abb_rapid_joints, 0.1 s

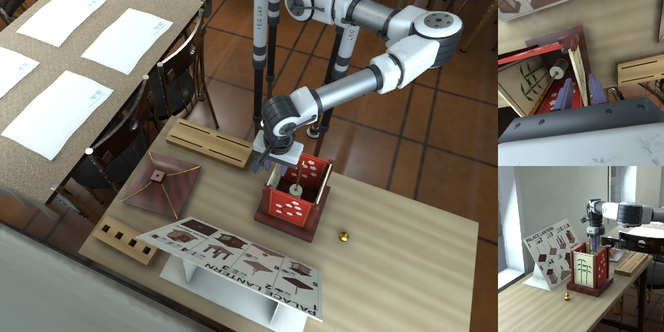R joints -57 102 94 116 81 81 -47, 680 -4 200, 0 0 -100, -19 -98 0, 30. Torso joints 681. Base. Camera 1076 29 929, -47 -13 -88, -21 98 -3
MoveAbsJ [-57.5,102.0,94.0,116.3,81.0,81.2,-46.5], vmax, fine, tool0;
g_MoveTo 30.3;
Set_torso [680.6];
Set_base [0.0,0.0,0.0];

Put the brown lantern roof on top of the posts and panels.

MoveAbsJ [-57.9,103.6,91.5,115.8,78.4,82.8,-45.8], vmax, fine, tool0;
g_MoveTo 60.3;
Set_base [0.2,-0.1,0.0];
